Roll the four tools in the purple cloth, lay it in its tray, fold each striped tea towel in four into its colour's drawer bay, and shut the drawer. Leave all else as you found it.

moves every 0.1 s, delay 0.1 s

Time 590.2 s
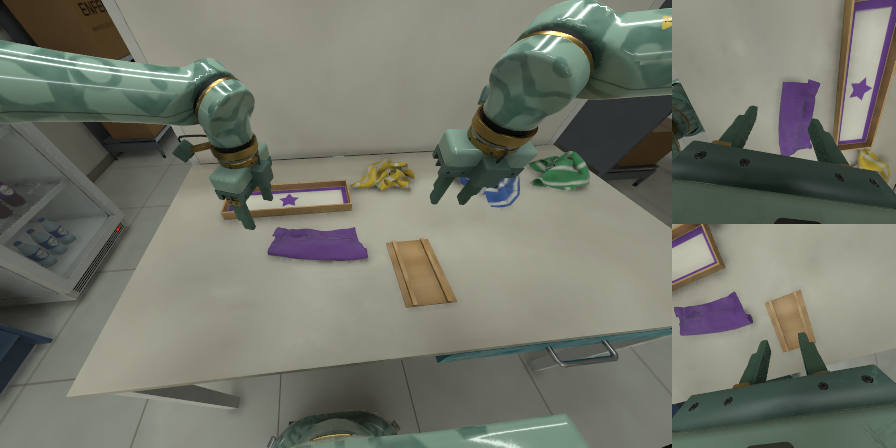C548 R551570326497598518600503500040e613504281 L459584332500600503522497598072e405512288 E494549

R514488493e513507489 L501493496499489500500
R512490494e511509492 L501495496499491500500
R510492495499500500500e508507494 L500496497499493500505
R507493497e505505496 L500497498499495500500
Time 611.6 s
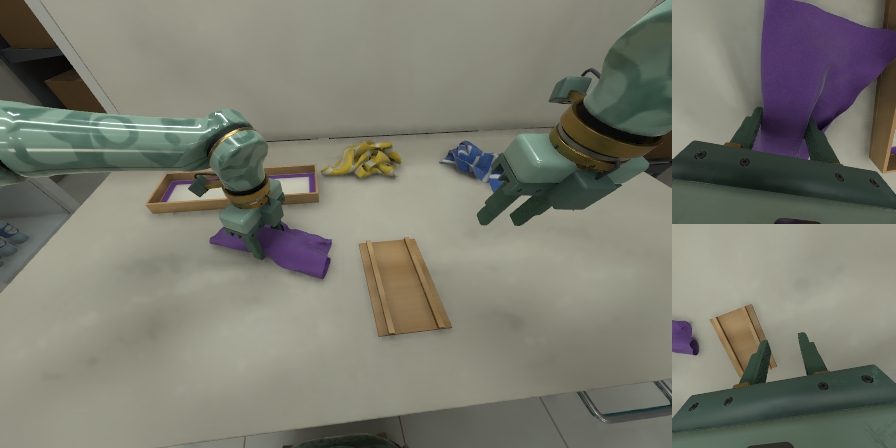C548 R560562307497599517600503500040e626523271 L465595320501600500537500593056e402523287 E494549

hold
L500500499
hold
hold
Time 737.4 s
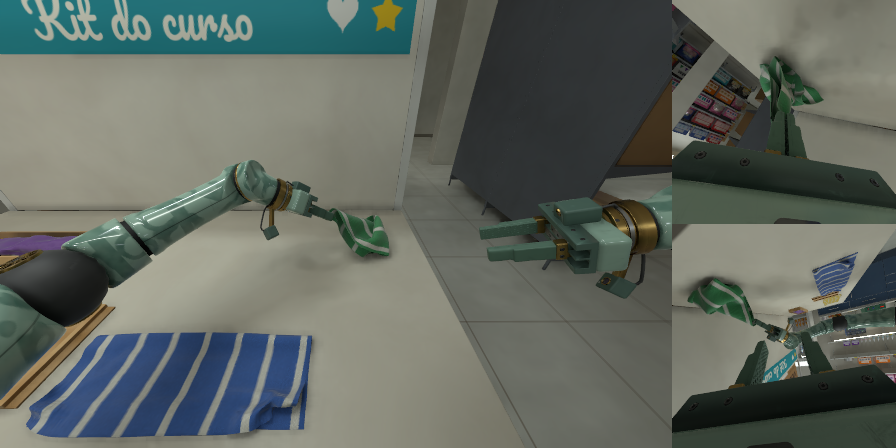C531 R557553322412537529469500405047e635545242 L497570376574557535440533573002e416549297 E500532

L503475493487491494500
L503475493487491495500
L502475493487490495500
L503474492487490494500
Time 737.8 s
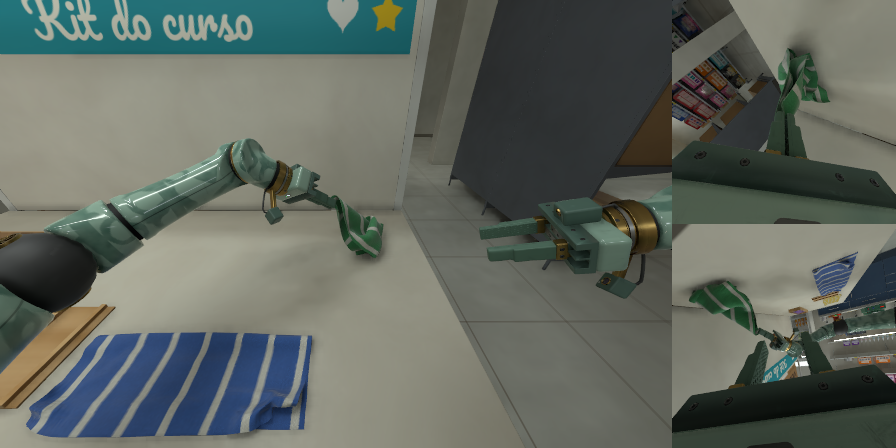C531 R557553322412537529469500405047e635545242 L498560373574558535434551556002e416542297 E500532

L502474492487491494500
L502475493487491494500
L502475493487491495500
L501475492487491495500
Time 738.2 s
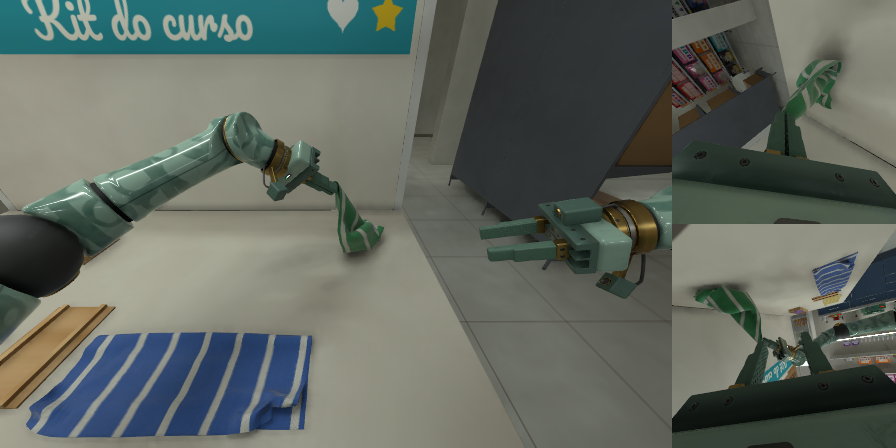C531 R557553322412537529469500405047e635545242 L499550371574558534433564538002e415538297 E500532

L501474491487490494500
L502473490487490494500
L501474490487490494500
L501474490486490494500
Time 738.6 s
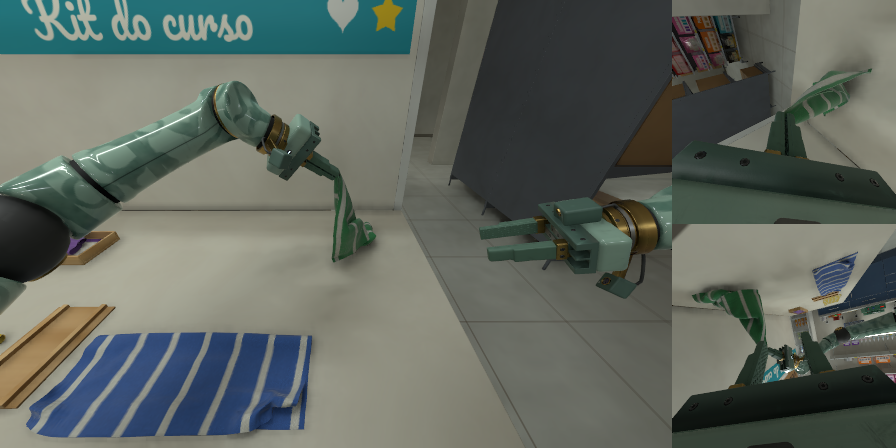C531 R557553322412537529469500405047e636545242 L499540368574558534435574515002e416532296 E500532

L501473490486490494500
L502473489485490494500
L501473488485489493500
L501474487485489493500
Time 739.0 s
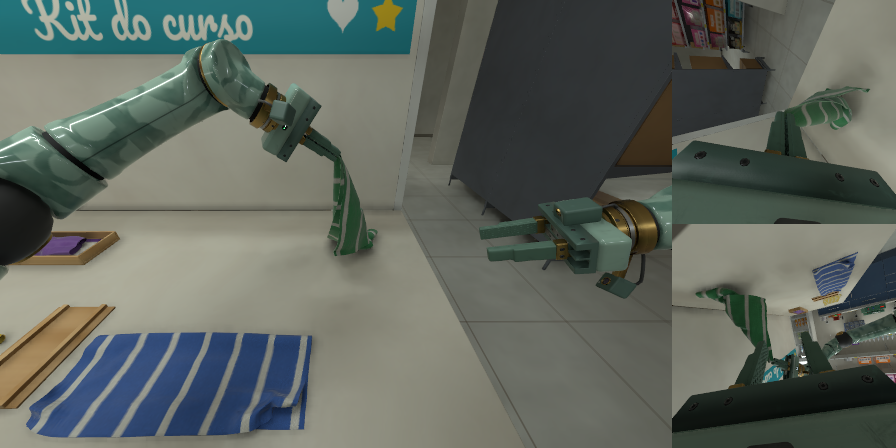C531 R557553322412537529469500405047e635545242 L500529363574559532442580489002e416526295 E500532

L501474488486489494500
L501474488486490494500
L501475488486490494500
L500477489486490494500e501483494
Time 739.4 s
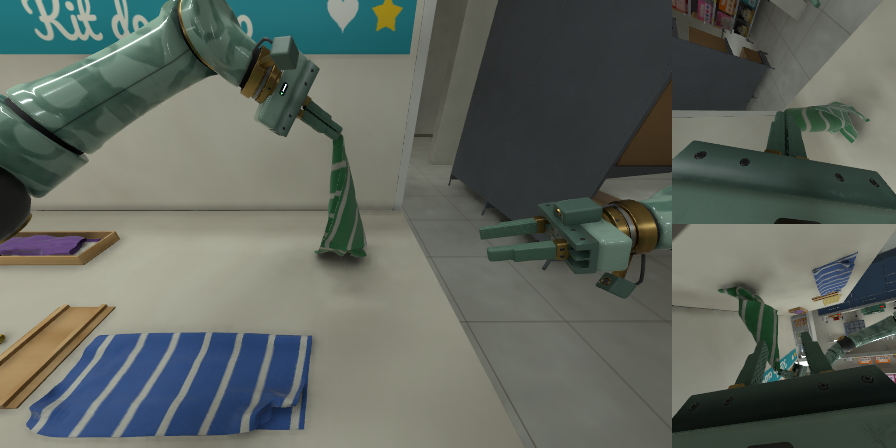C531 R557553322412537529469500405047e635545242 L500517358575558532455580460002e416518293 E500532

L500477490486490494500e501484494
L500478489486490494500
L500480490486490494500
L500479490487491494500
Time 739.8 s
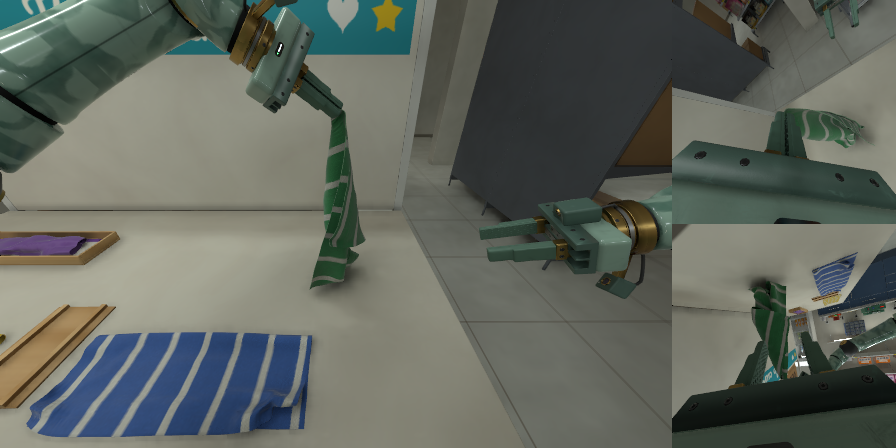C531 R557553322412537529469500405047e635545242 L501508354575558531467573441002e417513291 E500532

L500479489487491494500
L500479488487490495500
L499479488486490495500
L499478488486490494500
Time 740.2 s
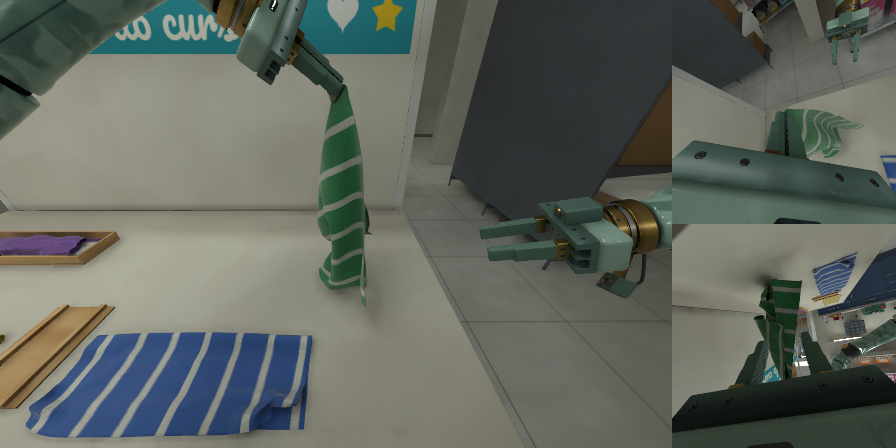C531 R557553322412537529469500405047e635545242 L501500350576558530483562423002e418508289 E500532

L499479489485489494500
L499478490485489494500
L500478489485490494500
L500479489486490494500
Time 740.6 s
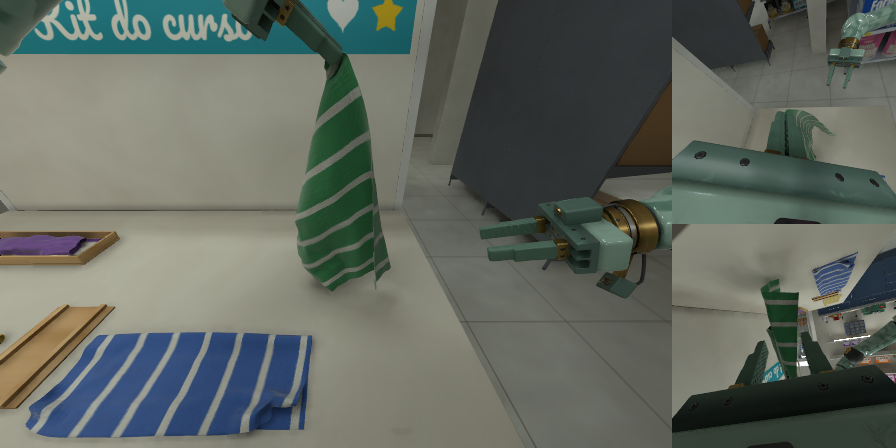C531 R557553322412537529469500405047e635545242 L500491346576558529501544410002e420503286 E500532

L499480490486490494500
L499481490487490495500
L500483491488491495500
L500484491488492495500
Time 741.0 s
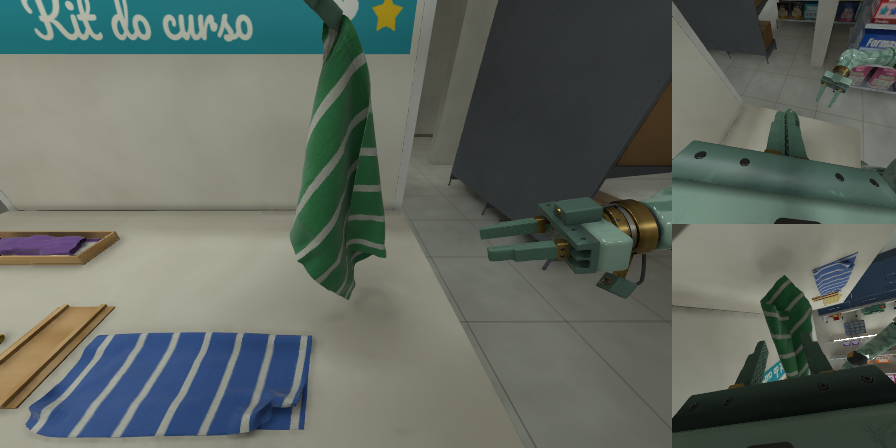C531 R557553322412537529469500405047e635545242 L500482342576558529518524405002e422498283 E500532

L499486492489493496500
L499488492491493497500
L499490493493494497500
L499491495494495497500
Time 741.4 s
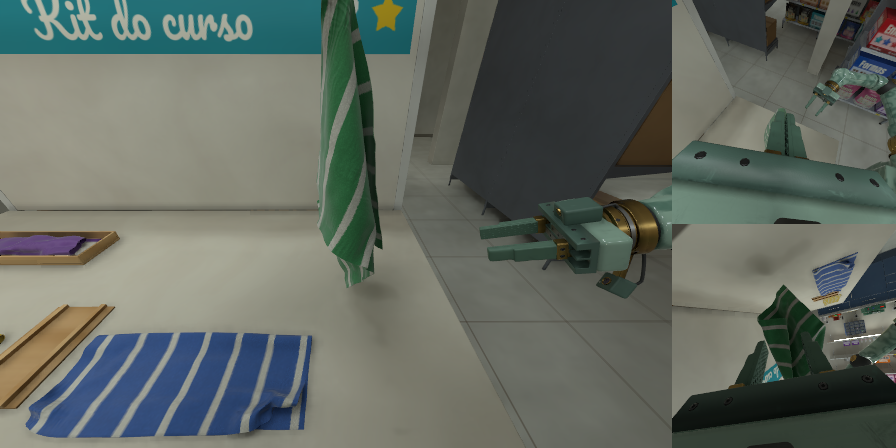C531 R557553322412537529469500405047e635545242 L500476338576558528530506405002e425494281 E500532

L499493497495497498500
L500496497497498499500
L500498498
hold
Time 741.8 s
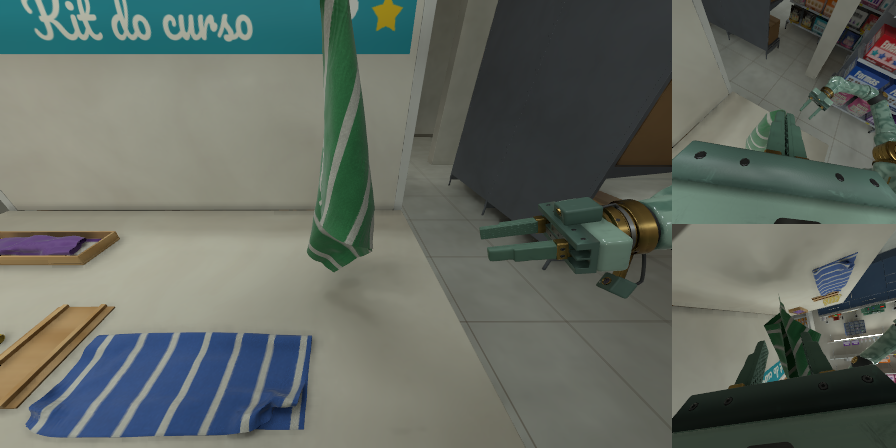C531 R557553322412537529469500405047e635545242 L499474337577558528534500406002e425493280 E500532

L499499499
hold
hold
hold
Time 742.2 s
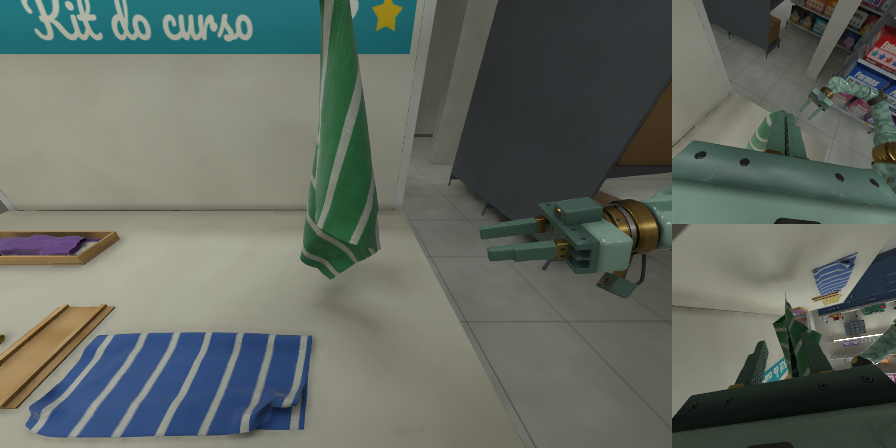C531 R557553322412537529469500405047e635545242 L499474337577558528534500406002e425493280 E500532

hold
E500499
E500491
E500479
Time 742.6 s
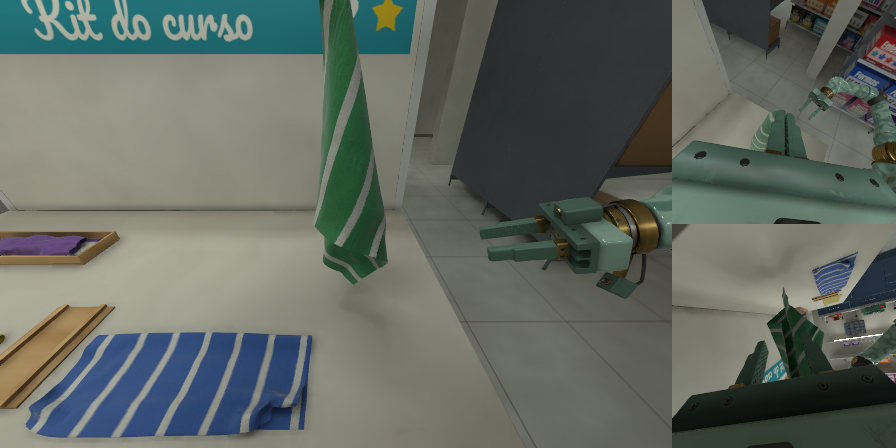C531 R557553322412537529469500405047e635545242 L499474337577558528534500406002e425493280 E500532

E500474
hold
hold
hold
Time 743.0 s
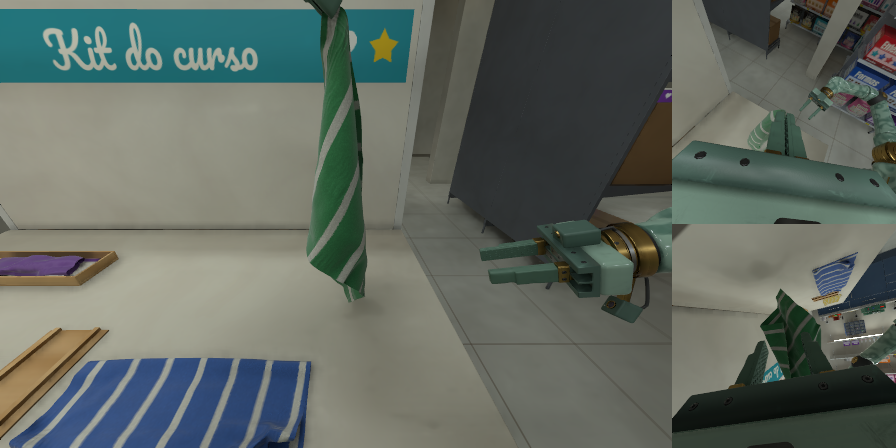C526 R557555322412537529469500405047e635547241 L499476336577558528534500406002e425495279 E500527

hold
hold
hold
hold
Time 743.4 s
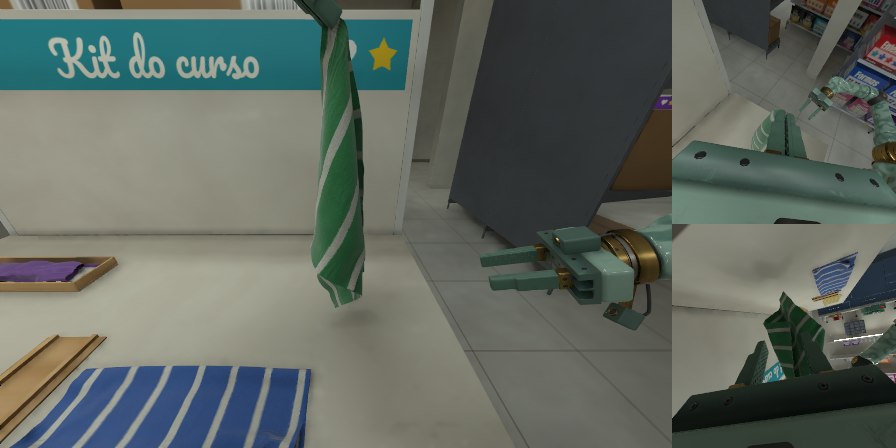C525 R557555322412537529469500405047e635547241 L499476336577558528534500406002e425495279 E500526

hold
hold
hold
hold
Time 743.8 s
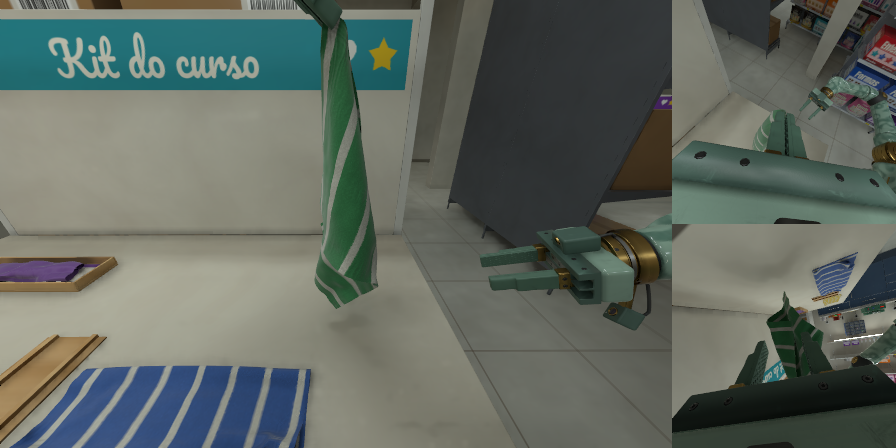C525 R557555322412537529469500405047e635547241 L499476336577558528534500406002e425495279 E500526

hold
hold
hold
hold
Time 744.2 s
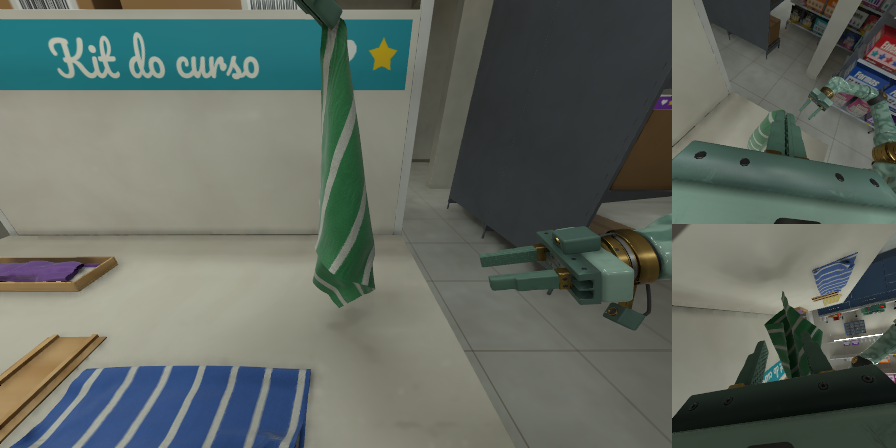C525 R557555322412537529469500405047e635547241 L499476336577558528534500406002e425495279 E500526

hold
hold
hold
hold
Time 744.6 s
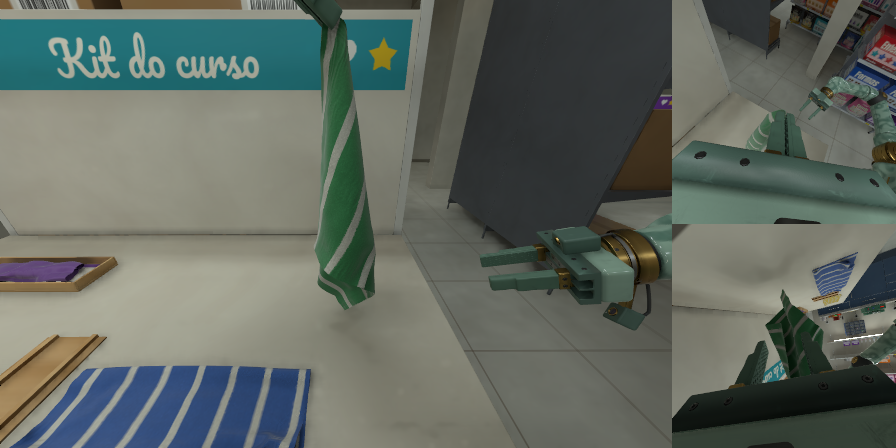C525 R557555322412537529469500405047e635547241 L499476336577558528534500406002e425495279 E500526

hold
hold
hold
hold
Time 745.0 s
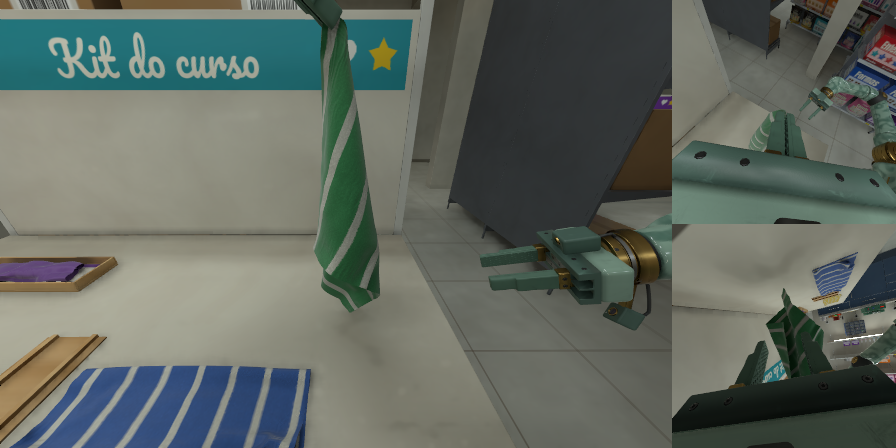C525 R557555322412537529469500405047e635547241 L499476336577558528534500406002e425495279 E500526

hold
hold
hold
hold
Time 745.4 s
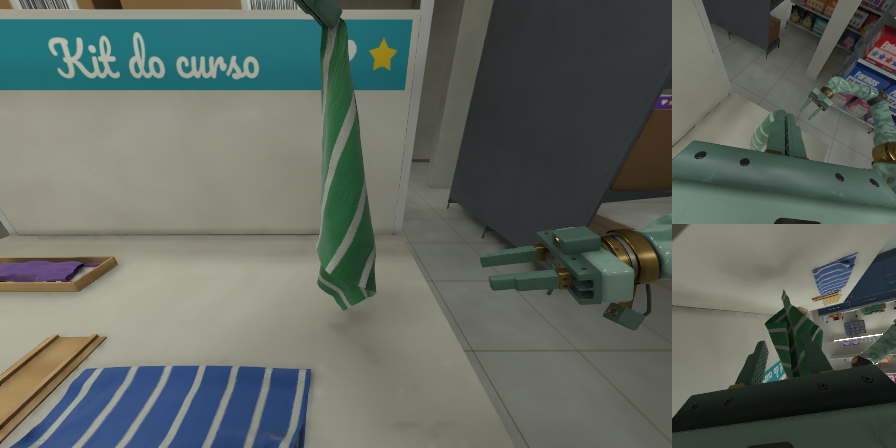C525 R557555322412537529469500405047e635547241 L499476336577558528534500406002e425495279 E500526

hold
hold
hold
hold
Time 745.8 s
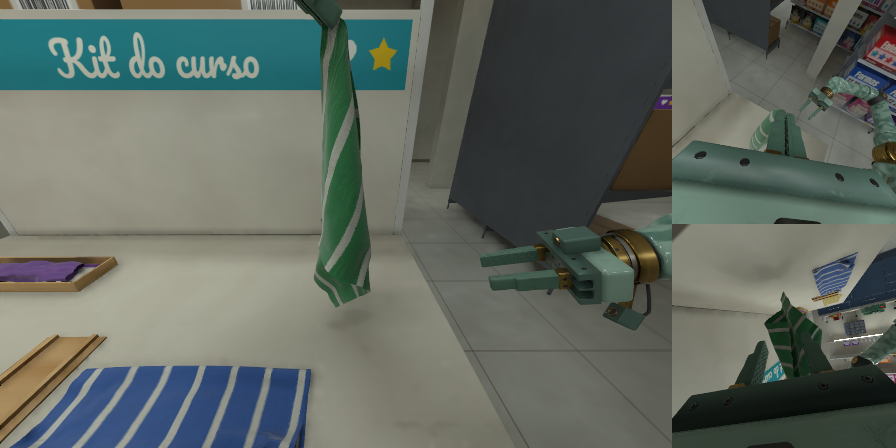C525 R557555322412537529469500405047e635547241 L499476336577558528534500406002e425495279 E500526

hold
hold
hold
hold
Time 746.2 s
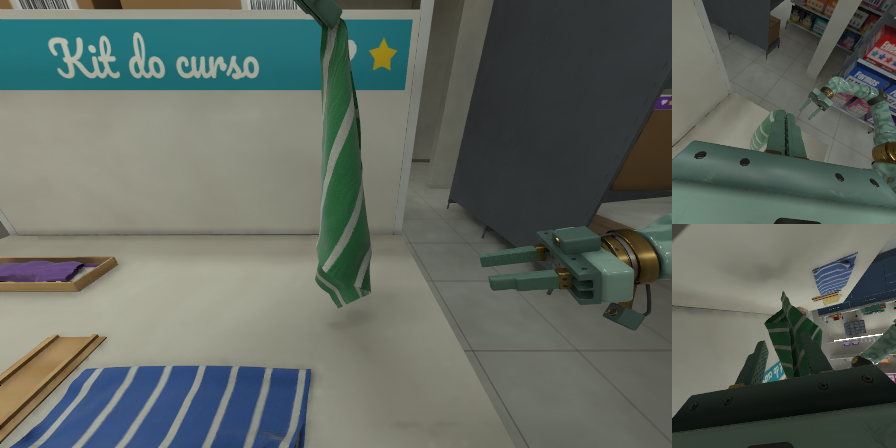C525 R557555322412537529469500405047e635547241 L499476336577558528534500406002e425495279 E500526

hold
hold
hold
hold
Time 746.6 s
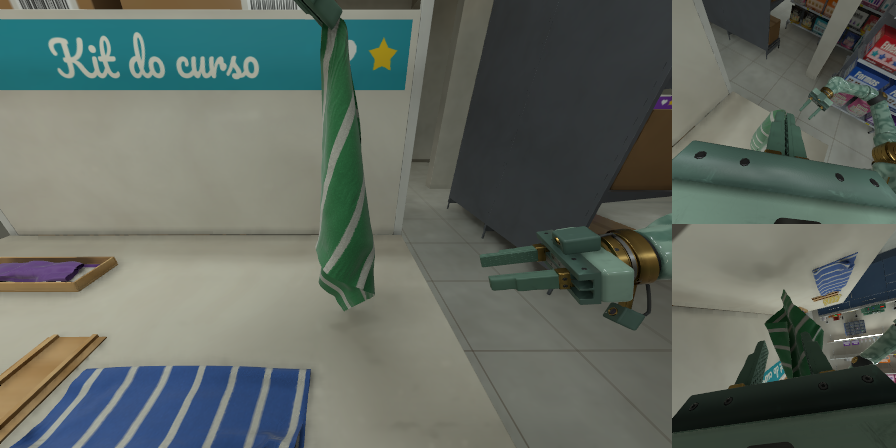C525 R557555322412537529469500405047e635547241 L499476336577558528534500406002e425495279 E500526

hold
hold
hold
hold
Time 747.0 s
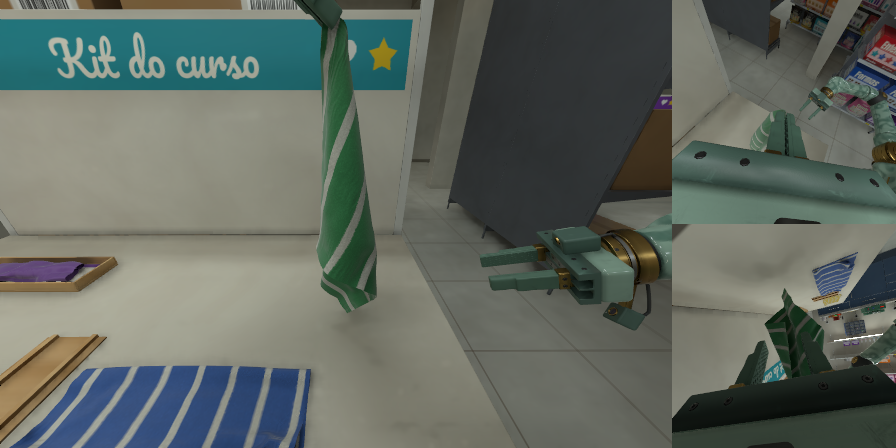C525 R557555322412537529469500405047e635547241 L499476336577558528534500406002e425495279 E500526

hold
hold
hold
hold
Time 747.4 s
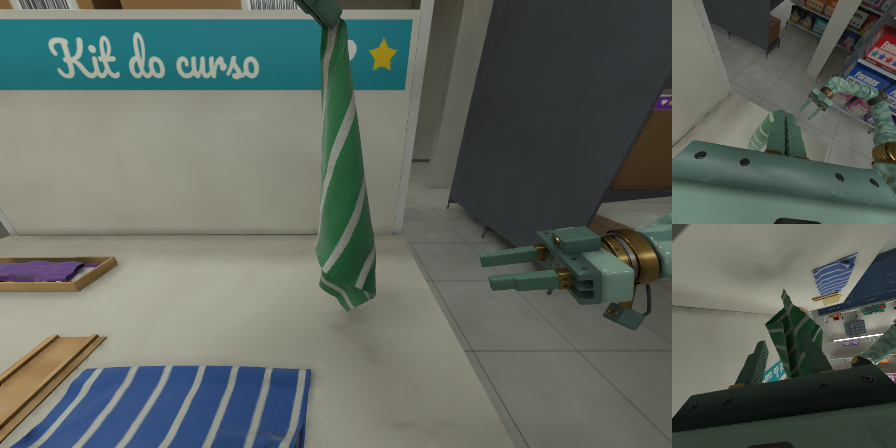C525 R557555322412537529469500405047e635547241 L499476336577558528534500406002e425495279 E500526

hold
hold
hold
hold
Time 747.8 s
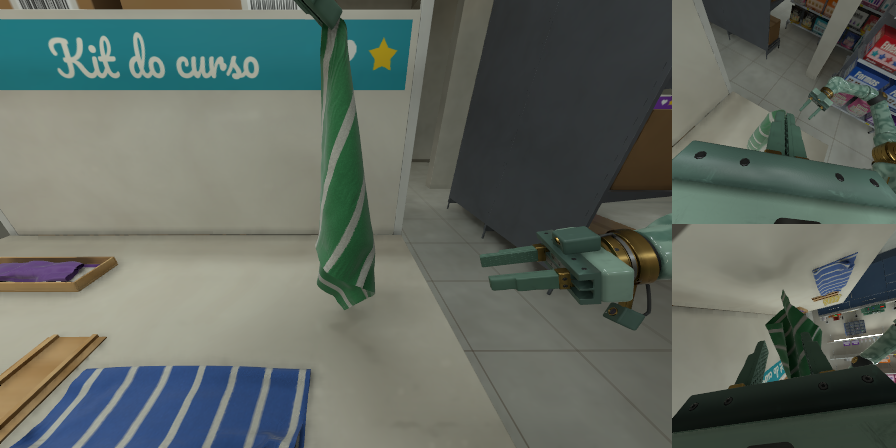C525 R557555322412537529469500405047e635547241 L499476336577558528534500406002e425495279 E500526

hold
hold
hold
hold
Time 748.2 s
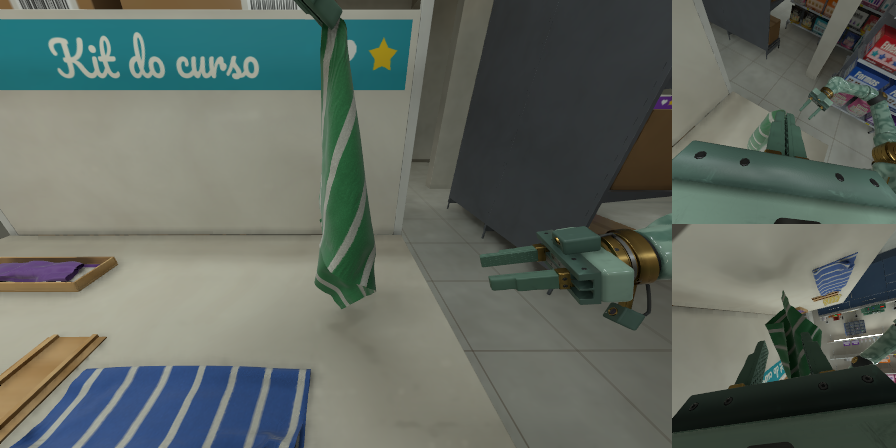C525 R557555322412537529469500405047e635547241 L499476336577558528534500406002e425495279 E500526

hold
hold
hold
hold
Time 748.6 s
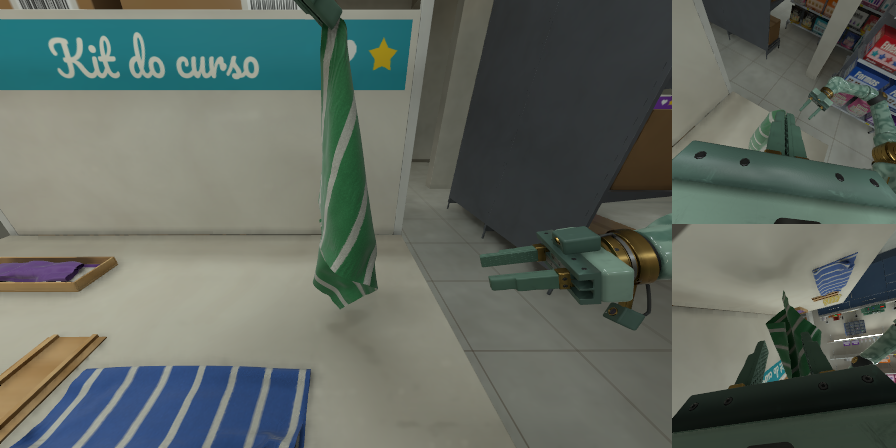C525 R557555322412537529469500405047e635547241 L499476336577558528534500406002e425495279 E500526

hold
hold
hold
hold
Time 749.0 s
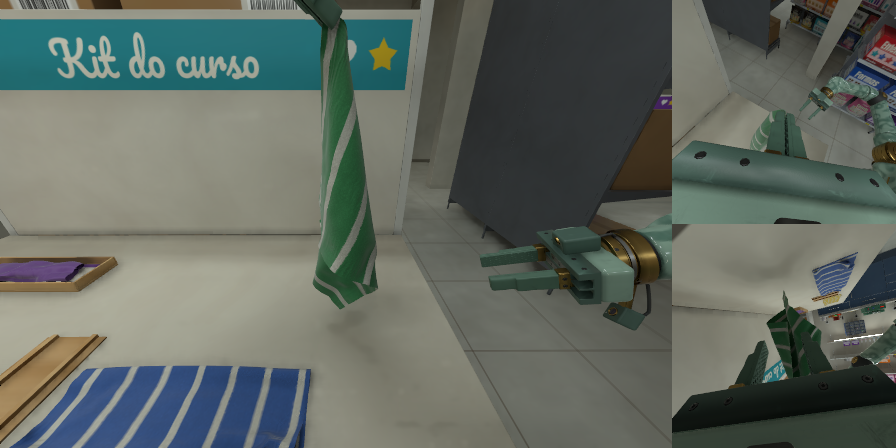C525 R557555322412537529469500405047e635547241 L499476336577558528534500406002e425495279 E500526

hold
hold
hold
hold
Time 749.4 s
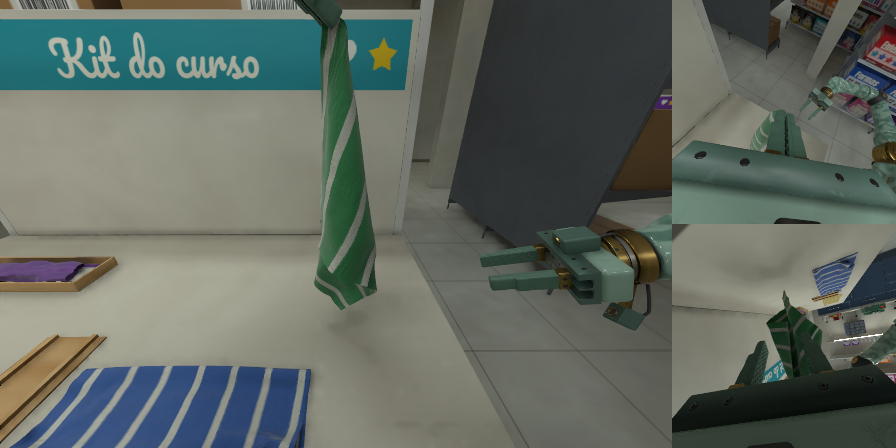C525 R557555322412537529469500405047e635547241 L499476336577558528534500406002e425495279 E500526

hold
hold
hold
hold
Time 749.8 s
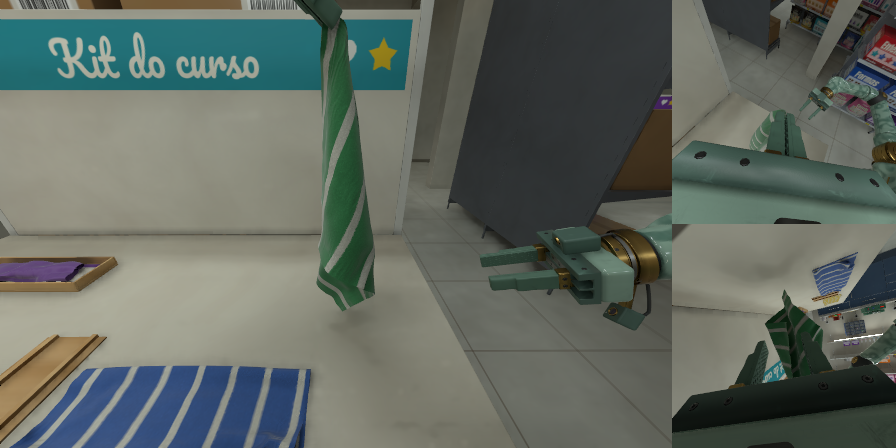C525 R557555322412537529469500405047e635547241 L499476336577558528534500406002e425495279 E500526

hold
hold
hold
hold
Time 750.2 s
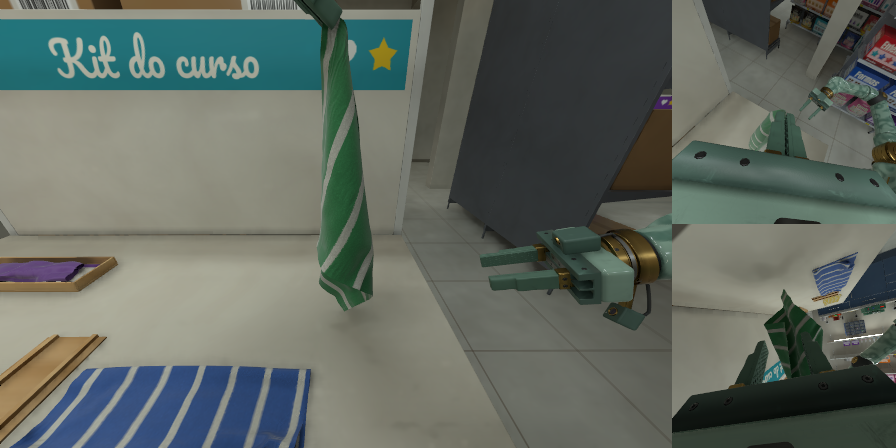C525 R557555322412537529469500405047e635547241 L499476336577558528534500406002e425495279 E500526

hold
R493506500500502500500
R484512501499504499500
R476518501499505499500
R471521502499506498500
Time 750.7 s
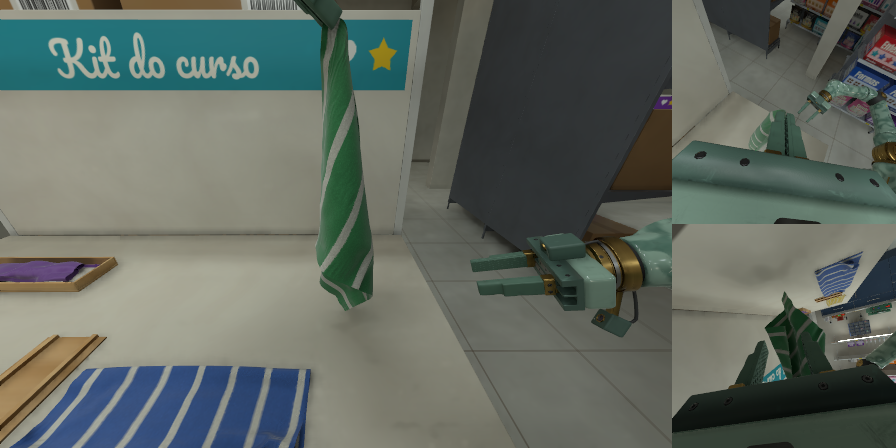C525 R551560322414538533465500406047e635548243 L499476336577558528534500406002e425495279 E500526

R467525504499507498500e496501514
R463526506500508499500
R461527506500508499500
R461528506500508499500
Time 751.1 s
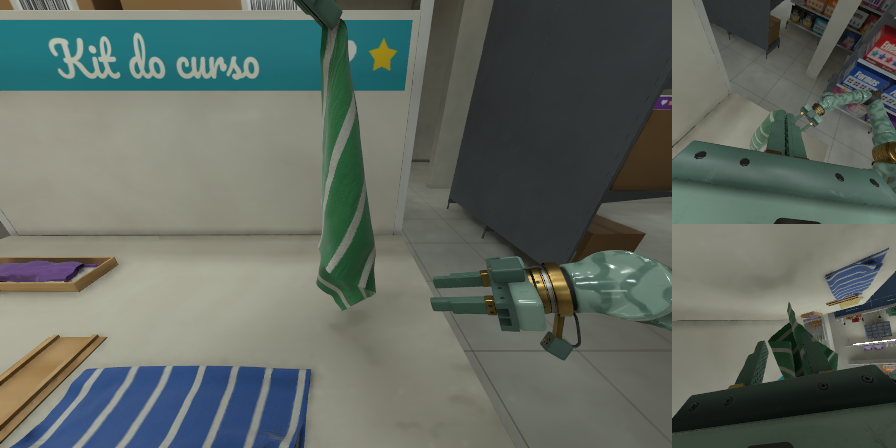C525 R536572325418541541455500411047e632549251 L499476336577558528534500406002e425495279 E500526

R461527506500507500500
R462525506500506500503
R466521507500504500500
R470517508500503500495
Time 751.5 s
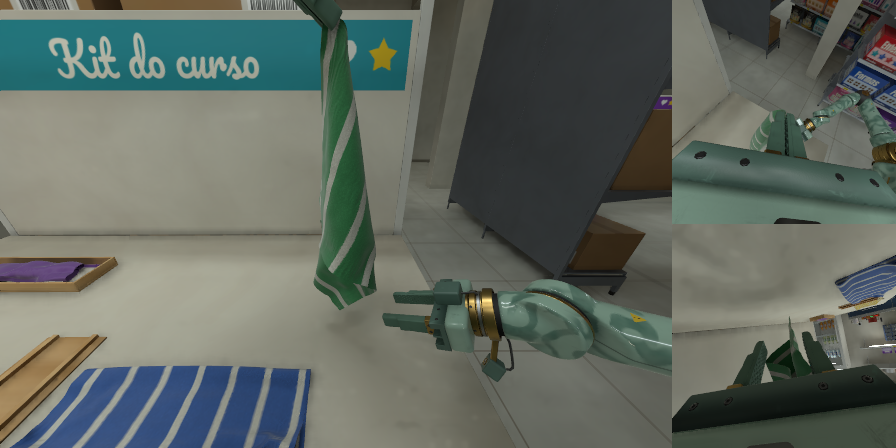C525 R520582328422541547448499415050e625553264 L499476336577558528535500406002e425495279 E500526

R474514509
R477512511
R478510512
R479509513
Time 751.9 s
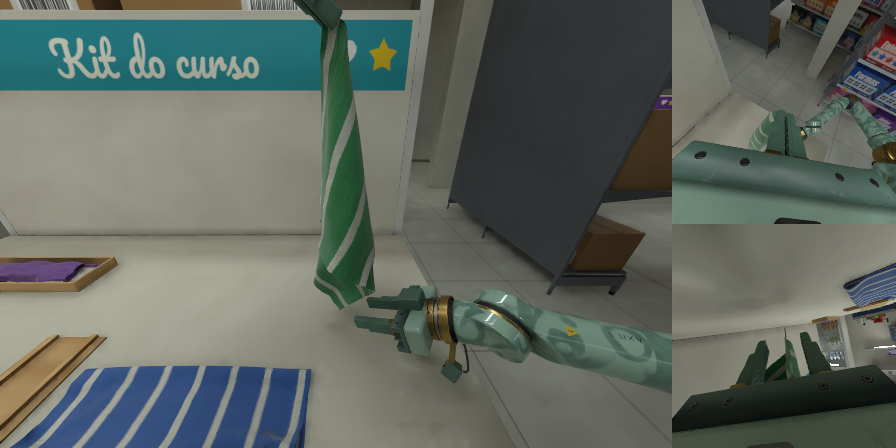C525 R511587332422541548447499415045e619559271 L499476336577558528535500406002e425495279 E500526

R481508513
R484507511501501500503e484506513
R488504508e488503510
R492502506e492503506
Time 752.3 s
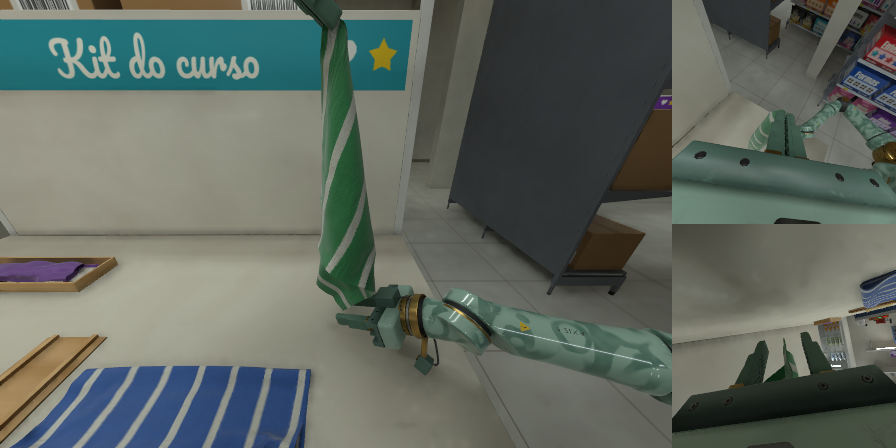C525 R503591337423541549446500416048e611563278 L499476336577558528534500406002e425495279 E500526

R497501503500500500496
hold
R500499499
hold
hold
